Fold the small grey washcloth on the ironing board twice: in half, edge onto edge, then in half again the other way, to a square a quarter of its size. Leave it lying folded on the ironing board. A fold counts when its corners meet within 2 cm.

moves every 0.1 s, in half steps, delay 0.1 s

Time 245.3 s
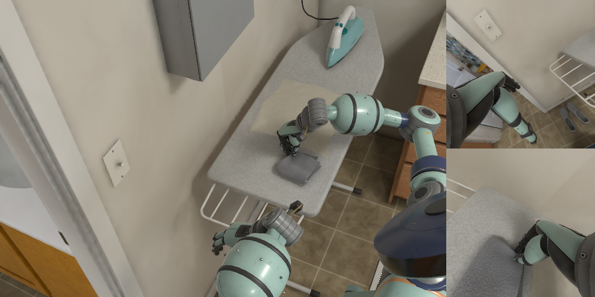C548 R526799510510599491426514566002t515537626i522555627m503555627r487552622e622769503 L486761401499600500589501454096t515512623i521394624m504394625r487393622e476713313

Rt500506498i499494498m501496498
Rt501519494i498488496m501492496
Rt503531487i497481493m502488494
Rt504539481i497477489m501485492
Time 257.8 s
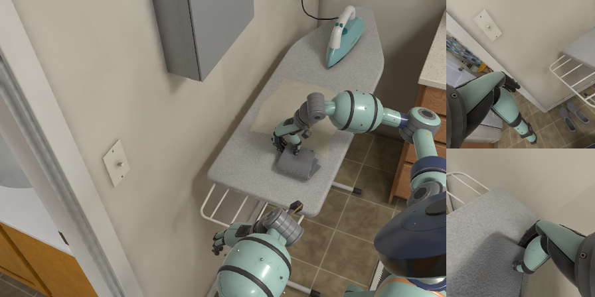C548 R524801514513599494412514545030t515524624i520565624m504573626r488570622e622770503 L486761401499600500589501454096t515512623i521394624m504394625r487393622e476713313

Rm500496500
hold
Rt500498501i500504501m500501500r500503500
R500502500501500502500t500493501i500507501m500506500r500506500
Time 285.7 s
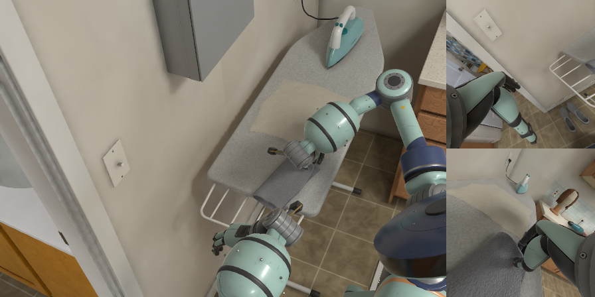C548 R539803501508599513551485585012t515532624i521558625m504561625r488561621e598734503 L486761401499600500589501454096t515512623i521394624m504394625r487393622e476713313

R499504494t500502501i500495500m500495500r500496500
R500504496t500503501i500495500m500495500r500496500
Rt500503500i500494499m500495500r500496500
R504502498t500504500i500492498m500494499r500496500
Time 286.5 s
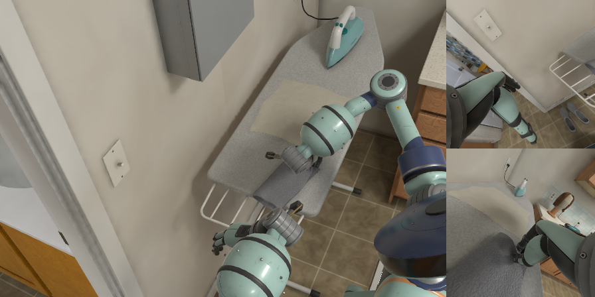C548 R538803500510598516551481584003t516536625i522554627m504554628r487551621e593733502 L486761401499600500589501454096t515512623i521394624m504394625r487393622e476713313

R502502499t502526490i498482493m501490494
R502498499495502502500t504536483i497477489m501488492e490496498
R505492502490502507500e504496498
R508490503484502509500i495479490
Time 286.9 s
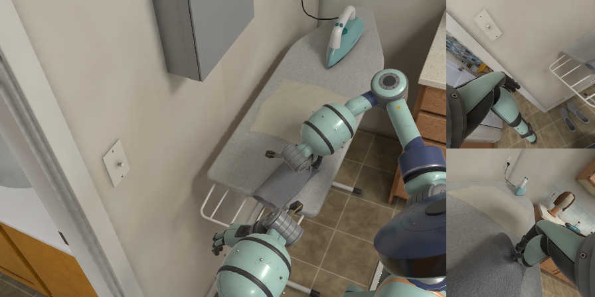C548 R538802500509599514552484584000t517538625i523551626m504554627r487547621e594732502 L486762401499600500589501454096t515512623i521394624m504394625r487393622e476713313

R510486502483504510500
R512490501482504513500
R513494499482504513500
R514498498483504512500
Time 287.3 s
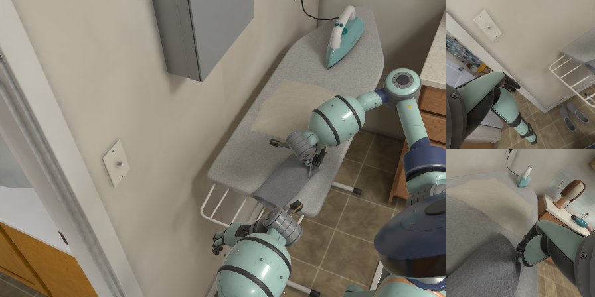C548 R539801500502600503554497584000t516539624i521553626m503552626r487547621e602734503 L486761401499600500589501454096t515512623i521394624m504394625r487393622e476713313

R514496498485504511500
R513496499486502508500
R510498498490502507500m502489495
hold
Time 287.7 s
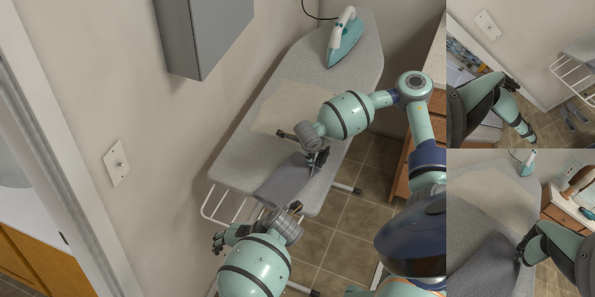C548 R542800500494599490556512582000t516539624i521553626m503552625r488547621e611737504 L486761401499600500589501454096t515512623i521394624m504394625r487393622e476713313

hold
hold
Rm500489494
R505500498
R507502497
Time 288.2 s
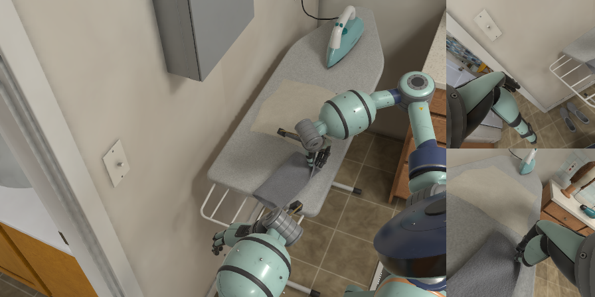C548 R542800500493599489556513582000t516539624i521552626m504552626r487547621e612738504 L486761401499600500589501454096t515512623i521394624m504394625r487393622e476713313

R508502494498502501500
R508502494498504501500
R508504494
R510504493500502500500
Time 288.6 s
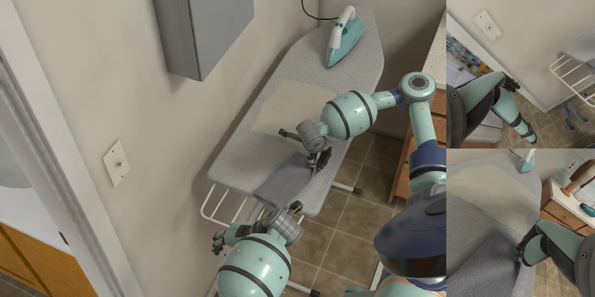C548 R543801499492599489557514581000t516539624i521553626m503551625r487547621e613738504 L486761401499600500589501454096t515512623i521394624m504394625r487393622e476713313

R508502494500502500500
hold
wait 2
Rt503529486i498480491m502492495r500502501
Rt501513494i500497498m501501498r499508501
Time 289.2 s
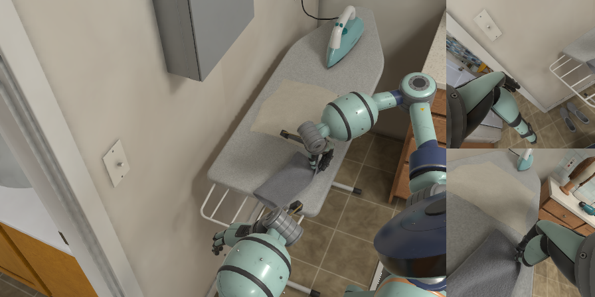C548 R544802498492599489558514580000t516540624i521553626m503551625r487547621e614739504 L486761401499600500589501454096t515512623i521394624m504394625r487393622e476713313

Rt499494499i500509499m501511499r500516501
Rt499487500i499513500m501514500r500517500
Rt499484501i499516500m501515501r501513500
Rt499489501i500509499m500508500r500507499
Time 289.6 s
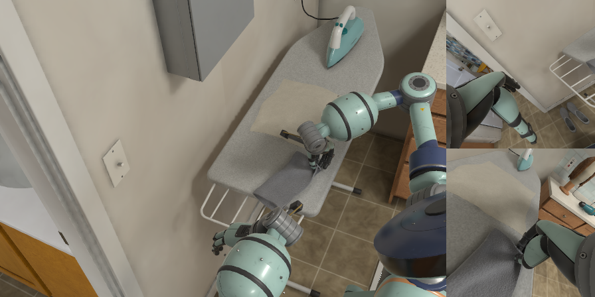C548 R544802498492599489558514580009t515536623i521560626m504560625r487561622e614739504 L486761401499600500589501454096t515512623i521394624m504394625r487393622e476713313

Rt500496500i500503499m500502500
Ri500498499
Rt500501500i500499500
hold
hold
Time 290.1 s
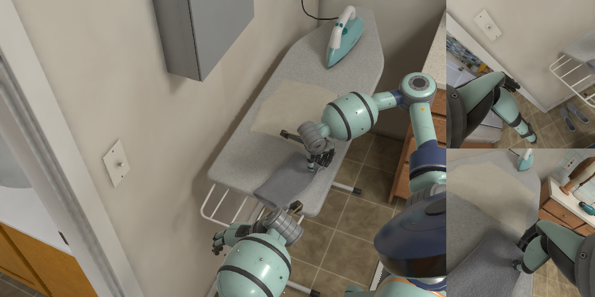C548 R544802498492599489558514580026t515526624i521568625m504567625r487568621e614739504 L486761401499600500589501454096t515512623i521394624m504394625r487393622e476713313

R504498500
R509496505502500499500
R515496513505498496500
R519496518508498494500
R519498518510498493500
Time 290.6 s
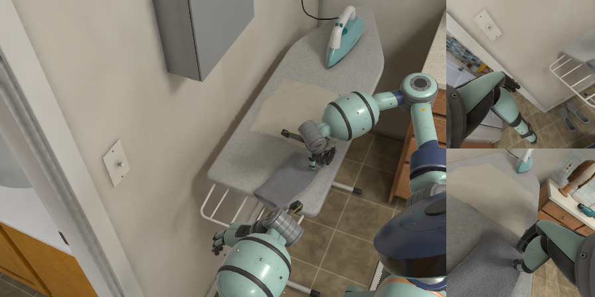C548 R545801500494599491558511581026t515526624i521568625m504567625r487568621e615739504 L486761401499600500589501454096t515512623i521394624m504394625r487393622e476713313

R519498518510498493500
R519496518508498494500
R518488516508496494500
R517478514507494497500e493488499
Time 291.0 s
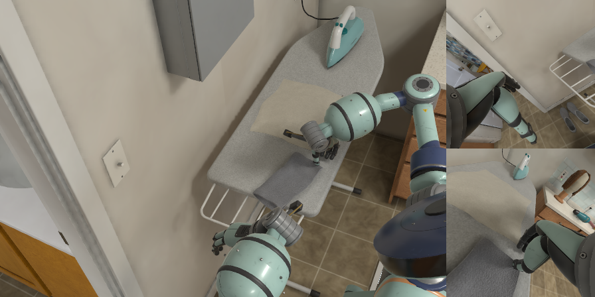C548 R549801504498600497557503582026t515526624i521568625m504567625r487568621e616740504 L486761401499600500589501454096t515512623i521394624m504394625r487393622e476713313

R513464510504490498500
R510448507502488499500
R509444505502486499500
R509450505500488500500
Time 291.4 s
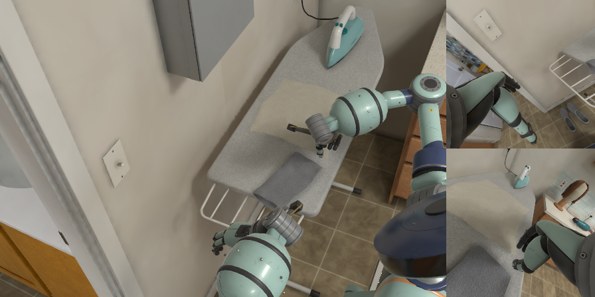C548 R551794507500600500552500586026t515526624i521568625m504567625r487568621e620740503 L486761401499600500589501454096t515512623i521394624m504394625r487393622e476713313

R505464502500492500500
hold
R502496499
hold
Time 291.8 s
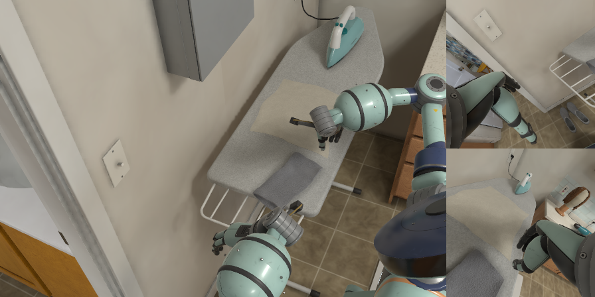C548 R552787507500600500546500589026t515526624i521568625m504567625r487568621e623740503 L486761401499600500589501454096t515512623i521394624m504394625r487393622e476713313

hold
R500496496500492500500t500498500i500502500m500502500r500502500
R497494493497484499500
R491492489497476499500
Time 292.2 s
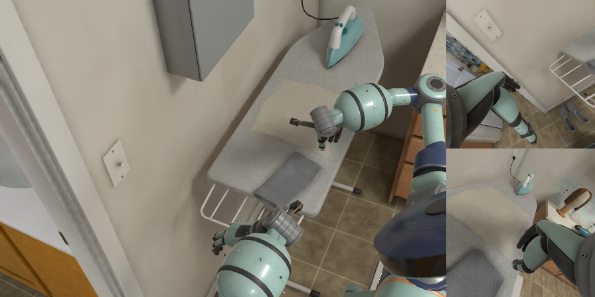C548 R551787507500600500543500590028t515526624i521568625m504568625r487569621e623740503 L486761401499600500589501454096t515512623i521394624m504394625r487393622e476713313

R486492484497468499500
R483490481496464500500e487484499
R483490481496462500500
R485490481496462500500
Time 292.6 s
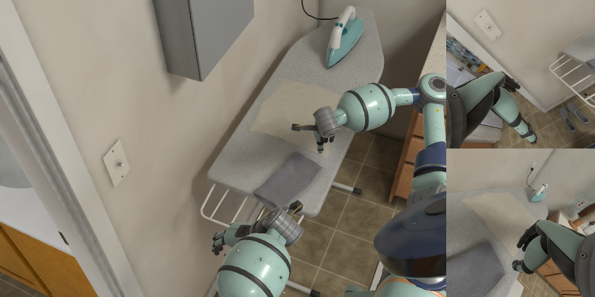C548 R547785504501600497521502598030t515524624i521569625m504569625r487570621e624739502 L486762401499600500589501454096t515512623i521394624m504394625r487393622e476713313

R485490481496462500500
R483490481496462500500
R481490482496462500500
R483490481496462500500
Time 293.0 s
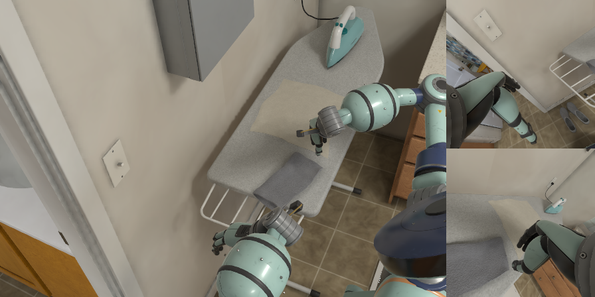C548 R544784501503600495496505600030t515524624i521569625m504569625r487570621e625740502 L486761401499600500589501454096t515512623i521394624m504394625r487393622e476713313

R483490481496462500500
R483490481496462500500
R483490481496462500500
R480490480496462500500
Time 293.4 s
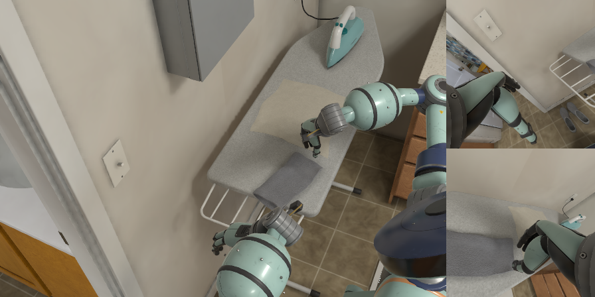C548 R540782497505600493468508594030t515524624i521569625m504569625r487570621e626741502 L486761401499600500589501454096t515512623i521394624m504394625r487393622e476713313

R480492480496462500500e486484502
R480494480496462500500e483482501
R480494480496462500500
R482496480496462500500
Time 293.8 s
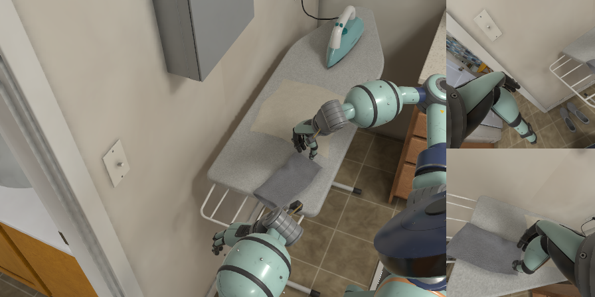C548 R534780492509599492440512579030t515524624i521569625m504569625r487570621e627740502 L486761401499600500589501454096t515512623i521394624m504394625r487393622e476713313

R480496480496462500500
R480498480497462497500
R480500480498462496500
R479502479499464494500
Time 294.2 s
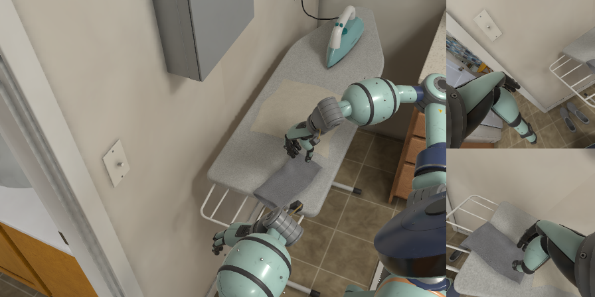C548 R530780488513599492421515559030t515524624i521569625m504569625r487570621e625739502 L486761402499600500589501454096t515512623i521394624m504394625r487393622e476713313

R479502479500464491500
R478502481500462489500
R478504481500462489500e448468501
R479506479500464491500
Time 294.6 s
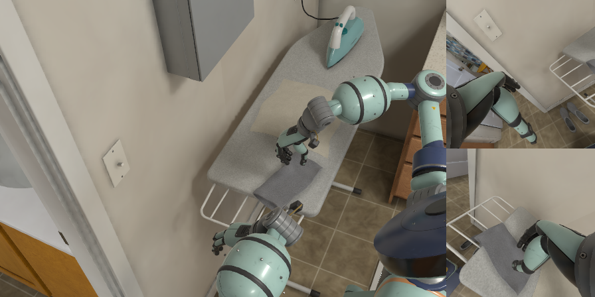C548 R525781484522598497409521535030t515524624i521569625m504569625r487570621e620736502 L486761401499600500589501454096t515512623i521394624m504394625r487393622e476713313

R479506479500464491500
R479508479500464489500
R479510479501464488500
R477510478502462490500
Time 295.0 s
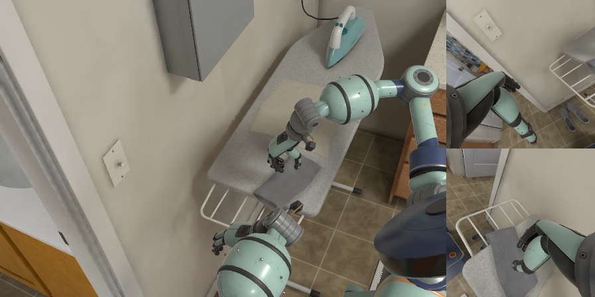C548 R520783480529596504405529510030t515524624i521569625m504569625r487570621e612731502 L486761401499600500589501454096t515512623i521394624m504394625r487393622e476713313

R477510478500462491500
R479510477500464489500
R479510479501464488500e432484491
R479510477502464490500e432486489
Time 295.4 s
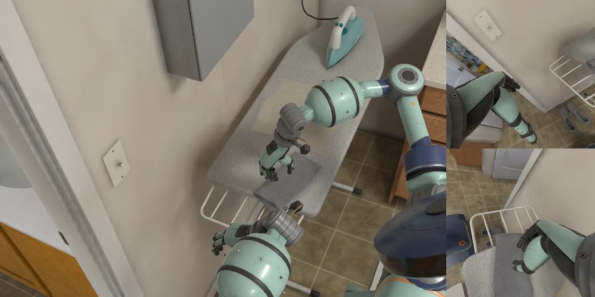C548 R515785476535593513408536484030t515524624i521569625m504569625r487570621e602729502 L486761401499600500589501454096t515512623i521394624m504394625r487393622e476713313

R479508477500464491500e432492489
R479508479500464489500e432496489
R483508481500464489500
R486508484500462489500
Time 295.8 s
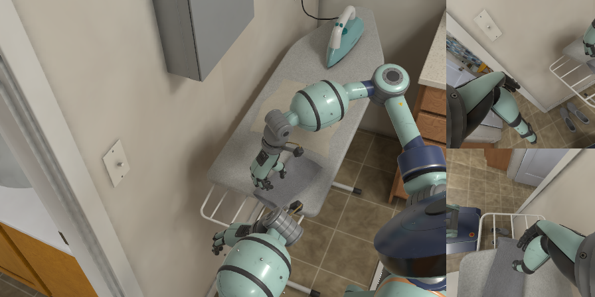C548 R510787472537590523419543460030t515524624i521569625m504569625r487570621e592726500 L486761401499600500589501454096t515512623i521394624m504394625r487393622e476713313

R489508485502464490500
R492506488502468490500
R494506487501474493500
R490514487500484496500
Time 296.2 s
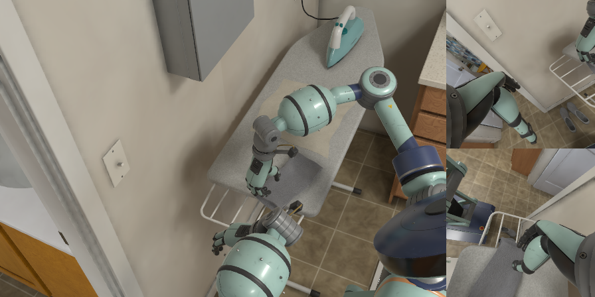C548 R508789470536587533435549442030t515524624i521569625m504569625r487570621e583726498 L486762401499600500589501454096t515512623i521394624m504394625r487393622e476713313

R487522486
R489528490e463510490
R494532492e471512493
R500532496e474518496
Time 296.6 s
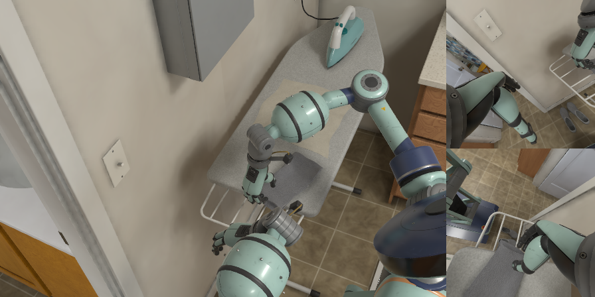C548 R505794468536586535439550439030t515524624i521569625m504569625r487570621e578727497 L486762401499600500589501454096t515512623i521394624m504394625r487393622e476713313

R503530497e477518497
R504518498
hold
hold
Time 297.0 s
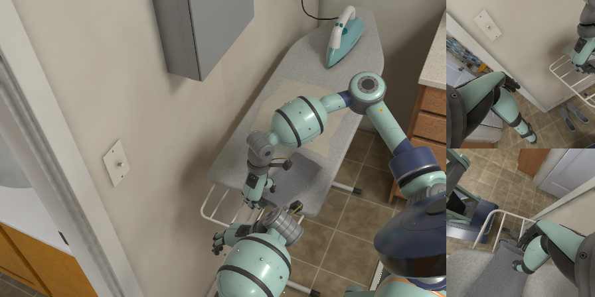C548 R505800467536587535439550439030t515524624i521569625m504569625r487570621e577729497 L486761402499600500589501454096t515512623i521394624m504394625r487393622e476713313

hold
R499508498
R497520497501500502500
R498524496
R501520497
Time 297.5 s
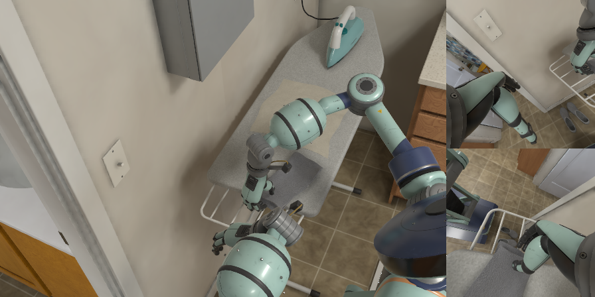C548 R504802467535587535438550439030t515524624i521569625m504569625r487570621e576730497 L486761401499600500589501454096t515512623i521394624m504394625r487393622e476713313

R504514498
R507508501
R509502505
R512500508
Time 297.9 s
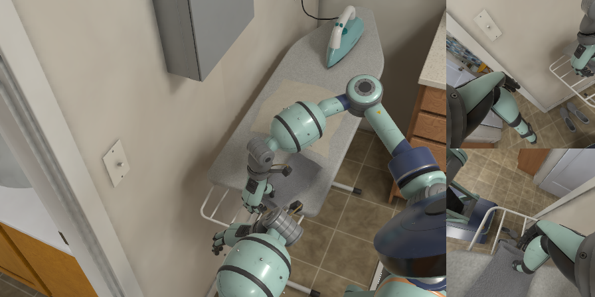C548 R504805467535587535438550439030t515524624i521569625m504569625r487570621e576732498 L486761401499600500589501454096t515512623i521394624m504394625r487393622e476713313

R513498510497500503500
R514496511494500507500
R513494510487500515500
R512492508480500520500
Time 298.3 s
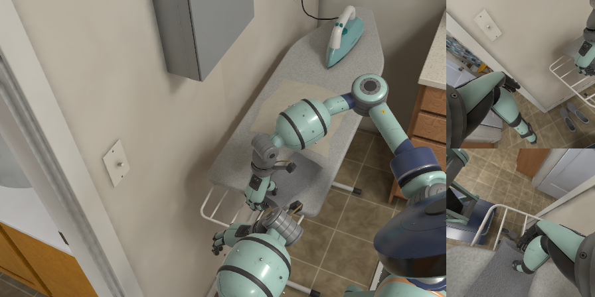C548 R506805469533588533437547438030t515525624i521569625m504569625r487570621e580733499 L486761401499600500589501454096t515512623i521394624m504394625r487393622e476713313

R512492508478500523500
R511494506478498523500
R508496503482500519500
R505496502486500513500
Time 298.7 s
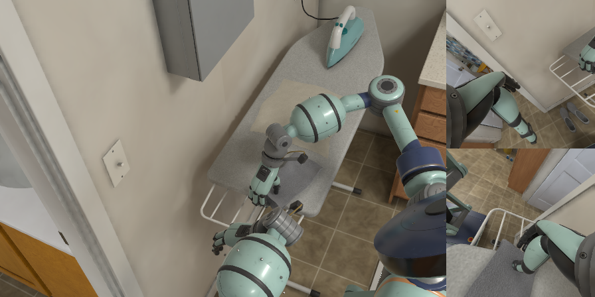C548 R507804471517597518431524432030t515525624i521569625m504569625r487570621e592739503 L486761402499600500589501454096t515512623i521394624m504394625r487393622e476713313

R503498501492500506500
hold
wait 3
Rt500498501m500501500r500501500
R503500497496500506500t500494501i500504500m500504500r500504500
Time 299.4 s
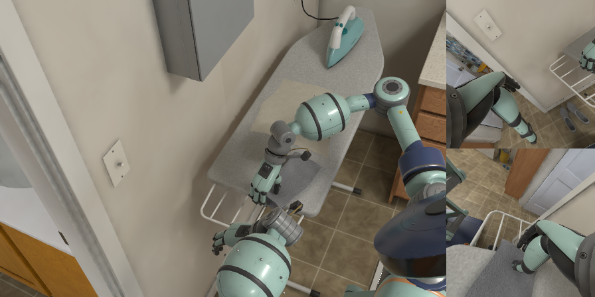C548 R507804471513598513430518431030t515525624i521569625m504569625r487570621e596741504 L486761401499600500589501454096t515512623i521394624m504394625r487393622e476713313

R501502497491500510500t500490500i500508500m500508500r500508500e494510501
R501502497490500511500t500487500i500509500m500509500r500509500
R501498497489500509500t500487499
R501498497491500509500t500489500
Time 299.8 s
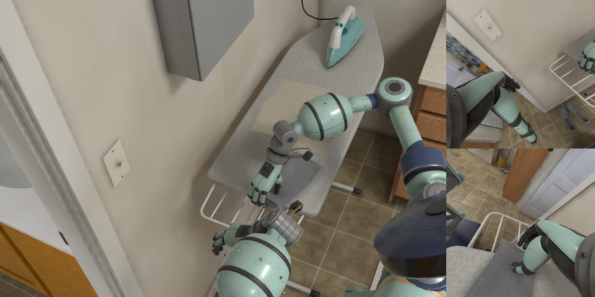C548 R507804470508599509430512430040t515520624i521575625m504575625r487575621e599743505 L486761401499600500589501454096t515512623i521394624m504394625r487393622e476713313

R499498498493500508500
R501500497494500507500
R501500497t500497500
Rt500499500
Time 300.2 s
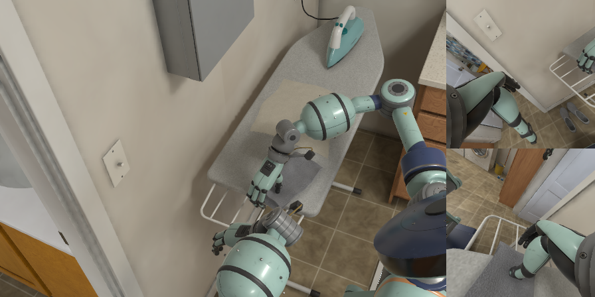C548 R506804469502600502429503430054t515510624i521579625m504579625r487580621e601744505 L486761401499600500589501454096t515512623i521394624m504394625r487393622e476713313

R502500499498500501500
Rt499501500
Rt499502500
R504502498t499503500
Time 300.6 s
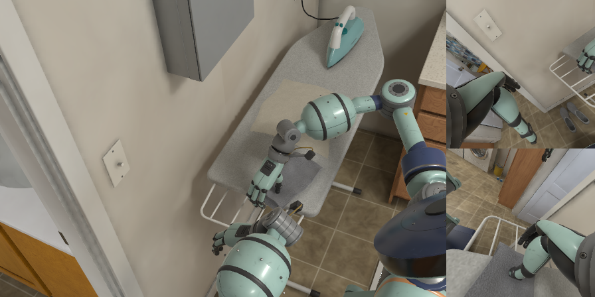C548 R506804469501600501429502430055t516509624i521579625m504579625r487580621e602745505 L486761401499600500589501454096t515512623i521394624m504394625r487393622e476713313

R504502500t499504500
R508502503t499505500
R510502507t499505500
R512502508t499504500
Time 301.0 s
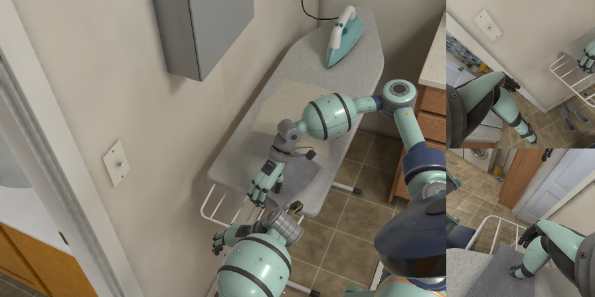C548 R507804470501600502429502430052t515513624i521579625m504579625r487580621e602745505 L486761401499600500589501454096t515512623i521394624m504394625r487393622e476713313

R513502510t499503500
R513502510
R513502510t499498501
R512502508t499495501
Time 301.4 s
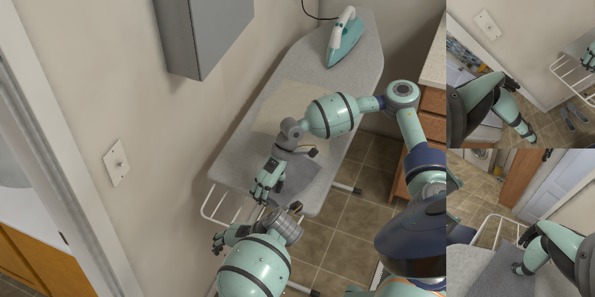C548 R508804472501600501429502430044t515520624i521579625m504579625r487580621e605746505 L486761401499600501589501454096t515512623i521394624m504394625r487393622e476713313

R509502505t500493501
Rt500491501
R505502502t500490501
Rt500490500
